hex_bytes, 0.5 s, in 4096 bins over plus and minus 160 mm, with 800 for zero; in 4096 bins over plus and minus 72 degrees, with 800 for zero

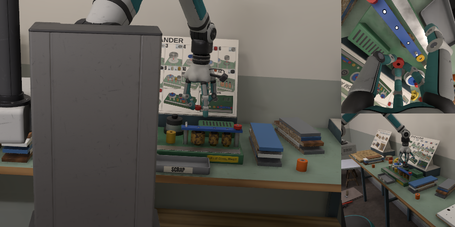R 120 520 1724, 0 100 0, -100 0 9, 22, tips 0 -19 146, 89 -29 145, 11 16 145, -11 15 146, -89 -29 145. Base. Camera 646, 2 31 95, 100 -5 0

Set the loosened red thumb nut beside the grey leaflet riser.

5606719A08017F8E48F4F800800800800800800800800800800800800800800800800800800
